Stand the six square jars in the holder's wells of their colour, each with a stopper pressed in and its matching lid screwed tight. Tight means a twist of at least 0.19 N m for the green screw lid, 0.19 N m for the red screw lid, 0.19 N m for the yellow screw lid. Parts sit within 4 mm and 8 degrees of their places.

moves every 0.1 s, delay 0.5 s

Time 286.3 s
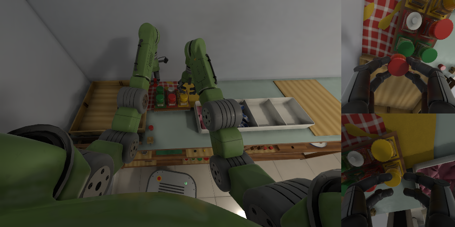C558 R533630368499600497598501482020t518482630i518518630m482518630r482482630e546580292 L482624388495600497531499405032t519523646i518475646m482477646r482523646e471587318 E509557

Re501501502 Li501518494m501516495r501484495e501504501
hold
hold
hold
hold
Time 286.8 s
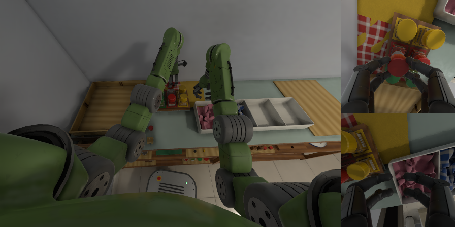C558 R551631360499600496598500482020t518482630i518518630m482518630r482482630e551588287 L503629386495600497531498405031t519523646i518476646m482478646r482523646e479585317 E509557

R499500499 L499500499
L497500499
hold
R499499499
hold
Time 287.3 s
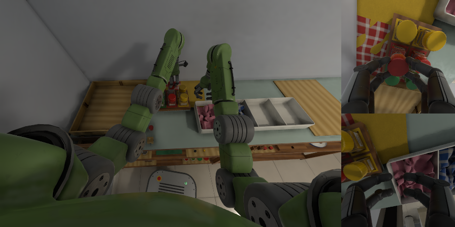C558 R551631360499600496598500482020t518482630i518518630m482518630r482482630e552587287 L503628386495600497531499405031t519523646i518476646m482478646r482523646e480585317 E509557

R500499499
L500502498
L500507499
L500511499
L500513499
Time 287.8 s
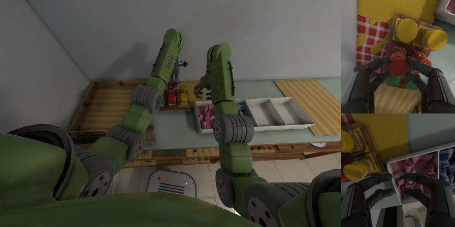C558 R551631360499600496598500482020t518482630i518518630m482518630r482482630e552587287 L502629386495600497531499405031t519523646i518476646m482478646r482523646e480585317 E509557

L500513498
L500510498
L499506498500508500500
L499502498500523499500
L500502498500539500500t499488496i501518494m501516494r501484495
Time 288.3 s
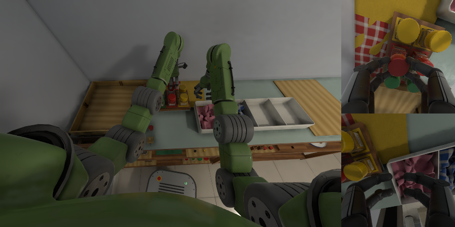C558 R551631360499600496598500482020t518482630i518518630m482518630r482482630e552587287 L502633386495600497531499405031t519523646i518476646m482478646r482523646e480588317 E509557

L500502498500551500500
Re500501502 L500502498500558500500e499494494
L500502498500559500500i501518494m501516494r501484495
L500502498500560500500i501518494m501516494r501484495
L499502498500560500500i501518494m501516494r501484495
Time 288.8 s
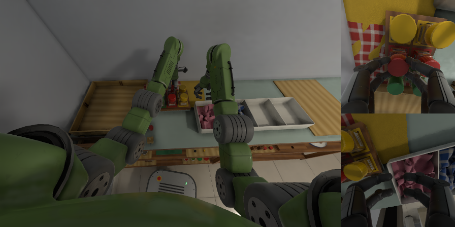C558 R551631360499600496598500482020t518482630i518518630m482518630r482482630e552587288 L502636386495600499499499400031t519522645i518476646m482478646r482523646e479590316 E509557

L499502498500560501500i501518494m501516494r501484495
L499502498500560501500i501518494m501516494r501484495
L499502498500560500500i501518494m501516494r501484495e496502498
L499502498500559500500i501518494m501516494r501484494
L499502498500560500500i501518494m501516494r501484494e496502501
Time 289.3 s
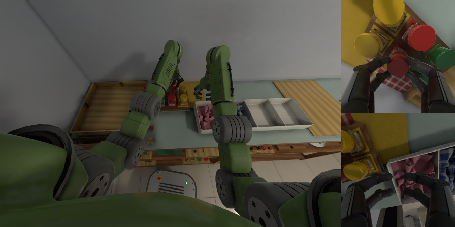C558 R551632360499600496598500482020t518482630i518518630m482518630r482482630e552589288 L502638387497600504411499455030t519523646i518476646m482478646r482523646e478589313 E509557

Re500499502 L498502499500560500500i501518494m501516494r501484495e497504503
L498501499500560500500i501518494m501516494r501484495
L499501499500560500500i501518494m501516494r501484495
L499502499500559500500i501518494m501516494r501484495
L499501499500559500500i501518494m501516494r501484495
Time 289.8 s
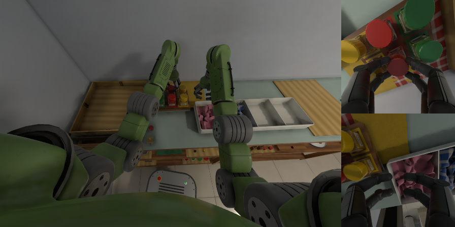C558 R551631360499600496598500482020t518482630i518518630m482518630r482482630e552588288 L503637386502600505420499560030t519522645i518476646m482478646r482523645e476587311 E509557

L499501500500560500500i501518494m501516494r501484495
L499502500500560500500i501518494m501516494r501484495
L499501500500559500500i501518494m501516494r501484495
L499501499500559499500i501518494m501516494r501484495
L499501499500559499500i501518494m501516494r501484495
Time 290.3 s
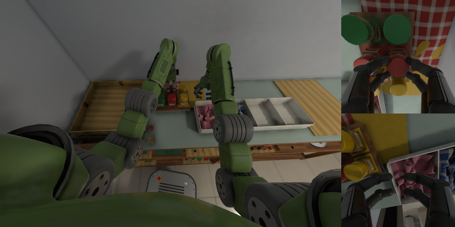C558 R551631360499600496598500482020t518482630i518518630m482518630r482482630e552588288 L502637386505600500519499598030t519522645i518476646m482478646r482523645e475582313 E509557

L499502499500559500500i501518494m501516494r501484495
L500501499500555500500i502518494m502516494r502484495
L500501499500548500500i502518494m502516494r502484495
L500501499500535500500t499493498i501510497m501509497r501491497
L499500499500517500500t500499500i500501500m500501500r500499500
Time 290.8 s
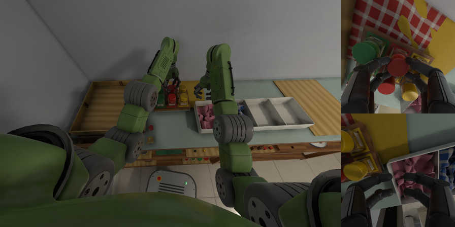C558 R551631360499600496598500482020t518482630i518518630m482518630r482482630e552588288 L502637386503600495597498526030t519522645i518476645m482478646r482523645e476578316 E509557

L499499499500497500500t500501500i500499500m500499500r500501500
L499498499500477501500t500502500i500499500m500499500r500501500
L499498499501461501500t500502500i500498500m500498500r500502500
L499498499501449500500t500502500i500498500m500498500r500502500
L499498498501443500500t500503500i500496500m500496500r500504500
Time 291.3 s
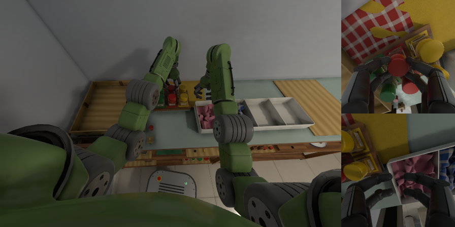C558 R551631360499600496598500482020t518482630i518518630m482518630r482482630e552588288 L502637386499600495589498454032t519523646i518475646m482477646r482523645e478577316 E509557

L499498498501441501500i500498500r500504500
L499499498501441501500m500498500
L500500498500442501500m500498500r500501500
L500500498500441501500t500501500i500499500m500498500r500501500
L500498499500441501500
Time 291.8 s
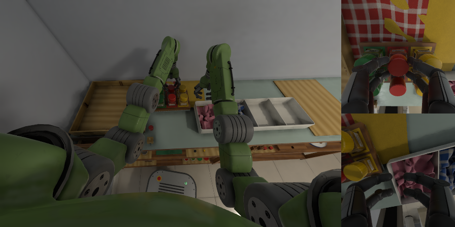C558 R551631360499600496598500482020t518482630i518518630m482518630r482482630e552588287 L502636386502600496596499527039t519527646i518472646m482474646r482527646e477583315 E509557

L500499498500441501500t499502501i500498501r500501501
L500499498500441501500m500499501
L500499498500441501500
L500498499499441500500m500499500
L500499499499441500500
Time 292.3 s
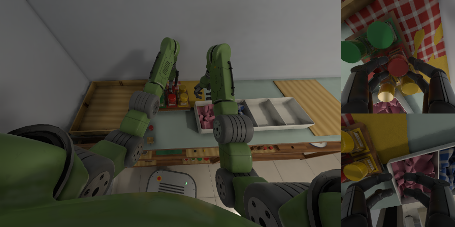C558 R551631360499600496598500482020t518482630i518518630m482518630r482482630e552588287 L502636386502600500519500598043t519529646i518471646m482470646r482530646e477592315 E509557

L499499499499441500500
L500499499499442500500e501499503
L499499499499441500500e500496502
L499499498500441500500e500499501
L500499498500441500500
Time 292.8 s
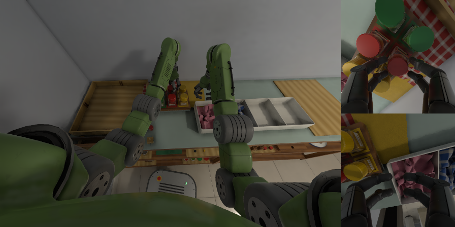C558 R551631360499600496598500482020t518482630i518518630m482518630r482482630e552588287 L502636386501600501420500559046t518531647i518469647m482469647r482531647e478597316 E509557

L500499498500441500500
L499499499500441500500
L499500499500441500500
L499500498500441500500
L500501497500447500500t500494500i500505500m500505500r500495500
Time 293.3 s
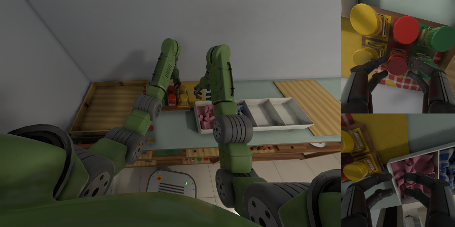C558 R551632360499600496598500482020t518482630i518518630m482518630r482482630e552588287 L502637386500600500411500454046t518531647i518469647m482469646r482531647e478598317 E509557

L500501498500459500500t500489500i500511500m500510500r500489500
L499501498500473500500t500487500i500512500m500512500r500488500
L499499498501488500500t500500499i500511500m500511500r500489500
Lt500495497i500507497m500505498r500494497e499488497
L499500498500500500500t500489495i500514494m500512495r500487494
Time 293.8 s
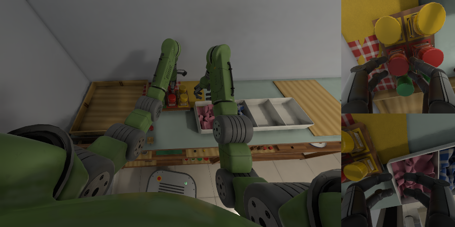C558 R551632360499600496598500482020t518482630i518518630m482518630r482482630e552588287 L502637386500600500499500400044t518530647i518470647m482470646r482530647e479602318 E509557

Li500512495r500486494
hold
L499498498i500513496m500512496r500486496
Lt500488497i500515495m500514496r500484495
L498497498t500490498i500512496m500511497r500487496
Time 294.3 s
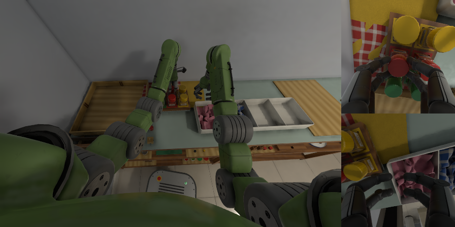C558 R551632360499600496598500482020t518482630i518518630m482518630r482482630e552588287 L502638386500600500523500403032t518524646i518477647m482477646r482524647e479603318 E509557

hold
Li500513496
hold
hold
L500498498500514500500
L499499498500530500500
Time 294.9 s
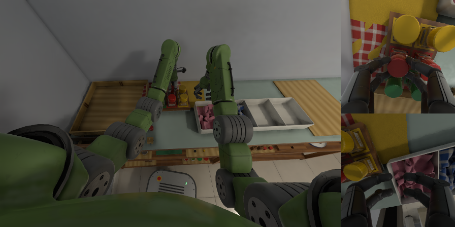C558 R551632360499600496598500482020t518482630i518518630m482518630r482482630e552588287 L502638386500600500523500403031t519523647i518476646m482477646r482523646e479603318 E509557

L499499498501544500500
L499499498501554500500t499490497i500514496m500512496r500487496
L499499498500558500500t499489496i500516495m500514495r500484495
L499499499500558500500t499488496i500518494m500516494r500482494
L499499499500558500500t500487495i500519493m500517494
L499499498501558500500
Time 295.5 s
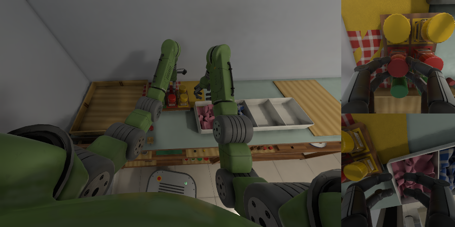C558 R551632360499600496598500482020t518482630i518518630m482518630r482482630e552588287 L502638386500600500483500401031t519523647i518476646m482477646r482523646e478602317 E509557

L500499498501558500500
L500499499500558501500
L499499499500558501500
L499499498500559500500
L499499498500558500500
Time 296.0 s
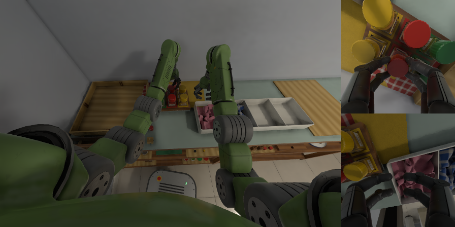C558 R551632360499600496598500482020t518482630i518518630m482518630r482482630e552588287 L502638386501600500405501470030t519522646i518476646m482477646r482522646e478599316 E509557

L499499498500558500500
L499499499501558500500
L499499499501559500500
L499499498500558500500
L499499499500556500500
